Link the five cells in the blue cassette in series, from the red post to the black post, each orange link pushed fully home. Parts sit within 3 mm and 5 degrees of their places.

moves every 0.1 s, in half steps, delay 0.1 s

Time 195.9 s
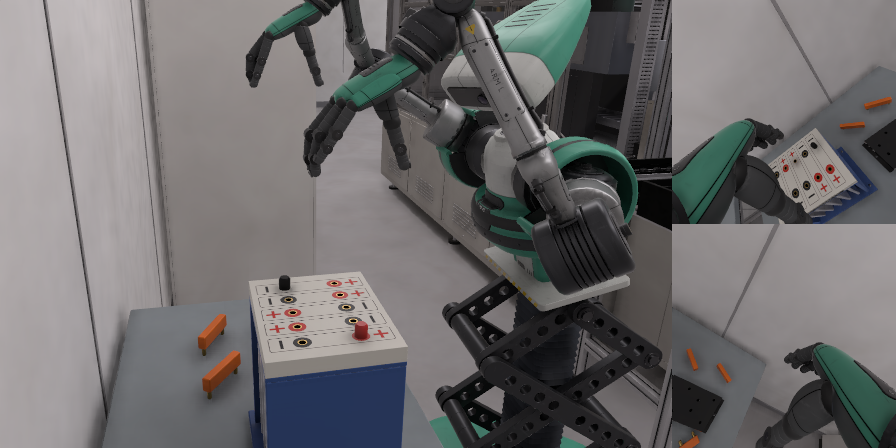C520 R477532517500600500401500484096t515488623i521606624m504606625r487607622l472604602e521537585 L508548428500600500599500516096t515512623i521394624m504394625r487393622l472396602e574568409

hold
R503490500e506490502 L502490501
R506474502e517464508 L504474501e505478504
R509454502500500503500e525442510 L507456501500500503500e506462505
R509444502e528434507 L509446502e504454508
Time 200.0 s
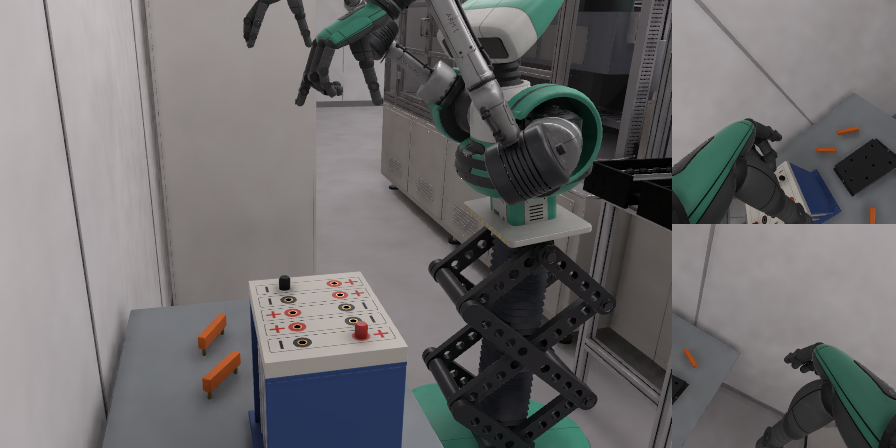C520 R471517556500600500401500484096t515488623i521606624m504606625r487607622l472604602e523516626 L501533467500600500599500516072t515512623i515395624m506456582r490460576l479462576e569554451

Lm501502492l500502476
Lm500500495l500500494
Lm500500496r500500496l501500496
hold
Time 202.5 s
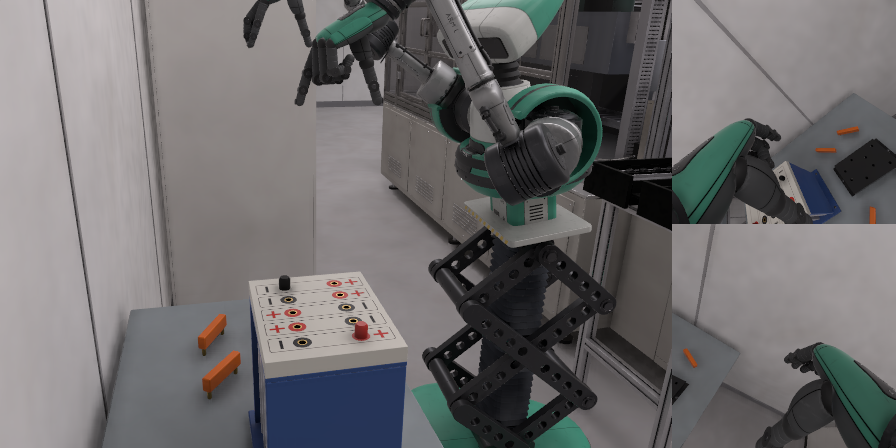C520 R471517556500600500401500484096t515488623i521606624m504606625r487607622l472604602e523516626 L501534467500600500599500516072t515512623i515395624m506456574r490460566l479461560e571554450

L513584536501504498500t500489501i500516501e570516474
L512592540504506498500t500487500i500512500e566524478
L508594547505508497500t500489500i500504500e552522486
L504592552504510495500t500499500i500502500e540516491
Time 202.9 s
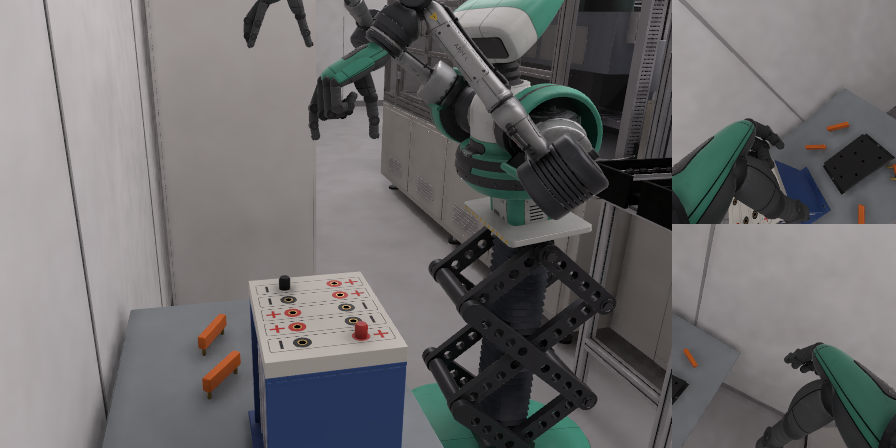C520 R471517556500600500401500484096t515488623i521606624m504606625r487607622l472604602e523516626 L503552475501600501599499513049t515498624i515413625m506456574r490460566l479461560e584559445

L502594552501512496500t500493501i500510500m500500499r500499499l500500499e533518493
L499598553500514497500t500498500i500502500m500501500r500499500e522522497
L497600552495514496500m500501500e511524499
L494600552491514498500t500499499m500500501r500500501
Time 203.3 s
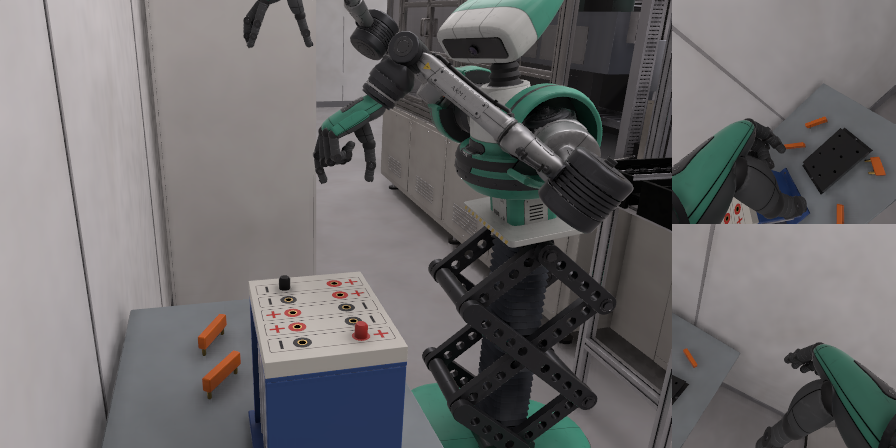C520 R471517556500600500401500484096t515488623i521606624m504606625r487607622l472604602e523516626 L503575488504600500600496503041t515493625i515417626m506457574r490460566l479461559e588563444

L496600550488516498500t500497500i500504500m500499500
L498598550484516500500t500488500i501514499m500500497r500500497l500499498
L498598550480516502500t500499500i500499500m500500499r499500500l500500501
L498600554479516504500t500502500m500500501l500500501
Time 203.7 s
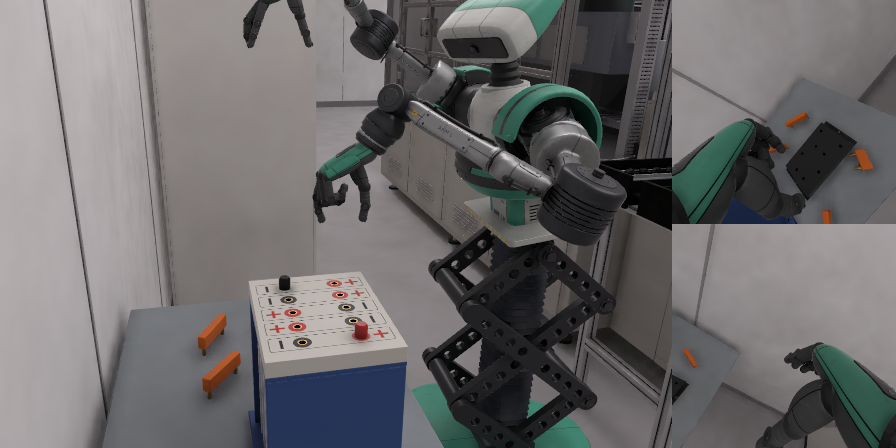C520 R471517556500600500401500484096t515488623i521606624m504606625r487607622l472604602e523516626 L503597498504599488600495491031t515486625i516424625m506457573r490460564l479461558e586569446

L498600554476518504500m500500502r500500502
L496598553472518506500
L496598550470518509500
L497600546468516511500e466552529
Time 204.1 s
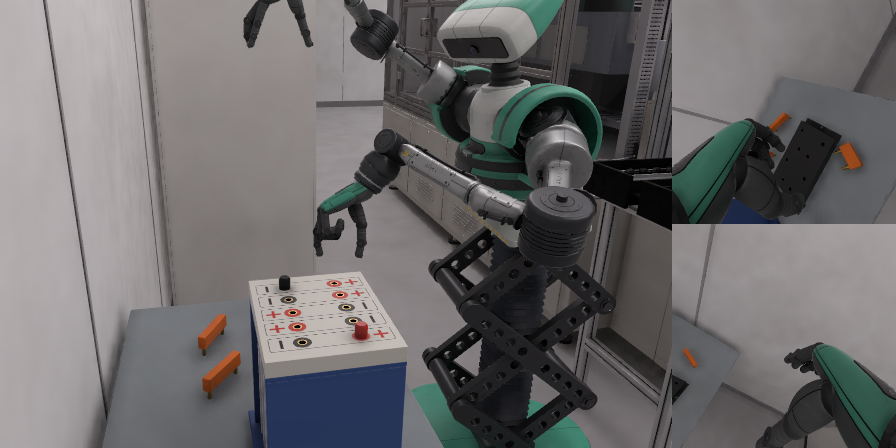C520 R471517556500600500401500484096t515488623i521606624m504606625r487607622l472604602e523516626 L502618509497595469598496479041t515492625i515415626m506457574r490460566l479461560e578581451

L499602543470516512500
L500602538469516513500
L502592532473514512500
L501574524478510511500
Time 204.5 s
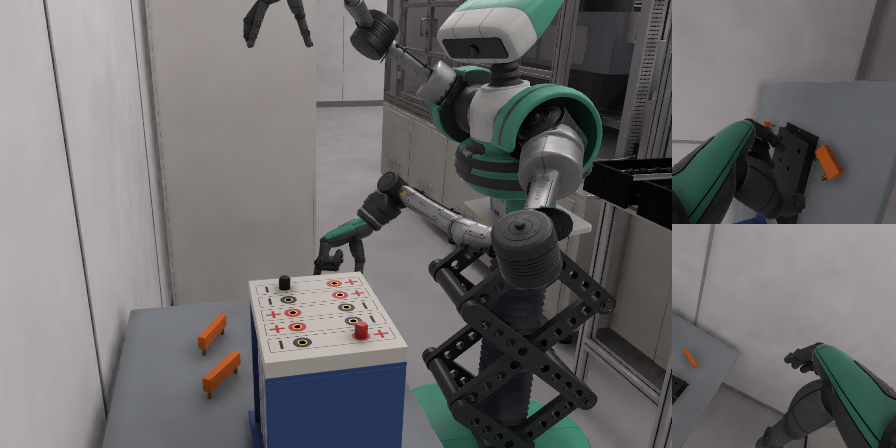C520 R471517556500600500401500484096t515488623i521606624m504606625r487607622l472604602e523516626 L501639516485585450595498469041t515492625i515415626m506457574r490460566l479461560e573592458

L500542513
L500514503498502503500
hold
hold
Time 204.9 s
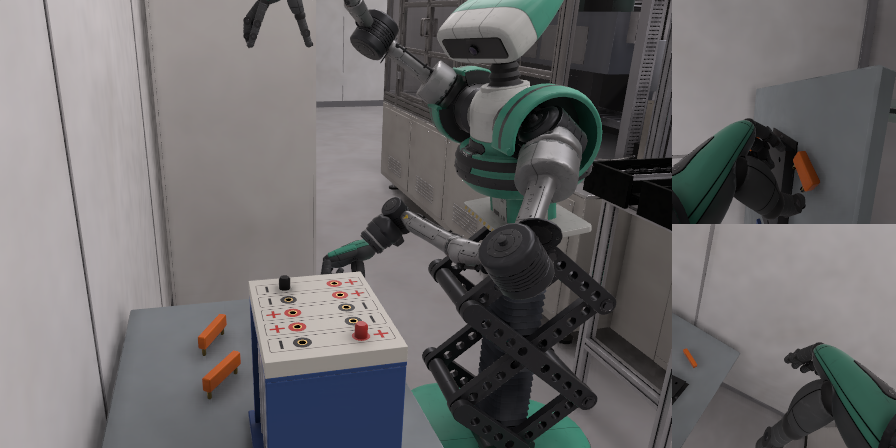C520 R471517556500600500401500484096t515488623i521606624m504606625r487607622l472604602e523516626 L501644518481582446594500467041t515492625i515415626m506457574r490460566l479461560e573595460

L497510495498498499500
L493520492498496499500
L495526493
L500526497
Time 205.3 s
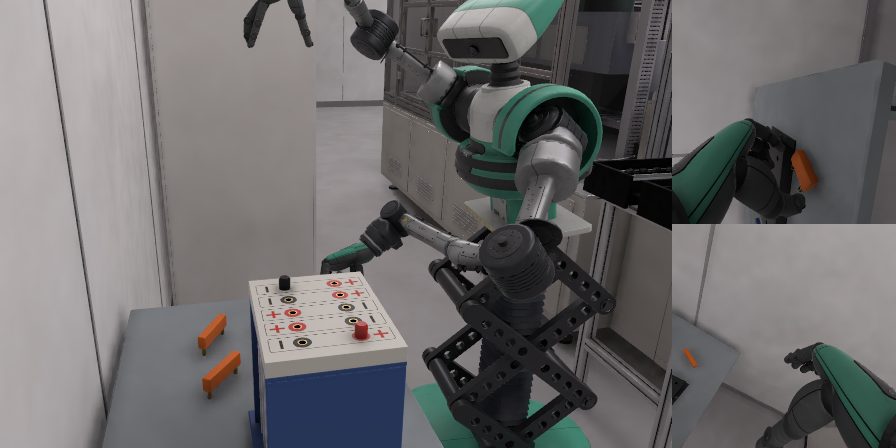C520 R471517556500600500401500484096t515488623i521606624m504606625r487607622l472604602e523516626 L500648516482582445595499468041t515492625i515415626m506457574r490460566l479461560e573596461

L500524500
L500520500
L500512500
hold
